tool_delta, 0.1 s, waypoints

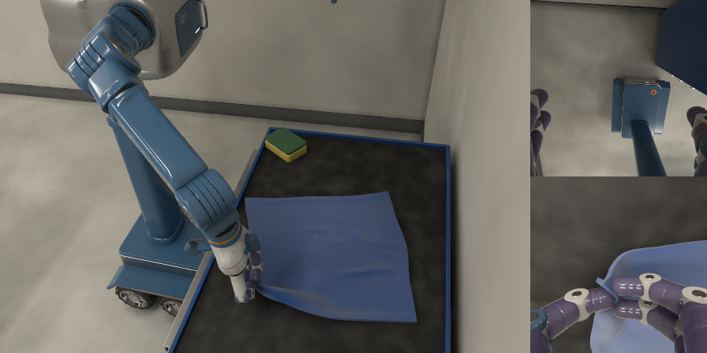R -83 721 509, 20 98 3, 7 -5 100, 0, tips 0 -12 130, 12 3 130, -12 2 131. L 165 520 1350, 0 100 0, -27 0 -96, 126, tips 0 75 145, 12 -74 147, -12 -74 147. Camera 766, -6 67 74, 100 8 0

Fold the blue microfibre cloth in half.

R492527465500500500500t500514490i500491495m500489493 L500500500500500500500
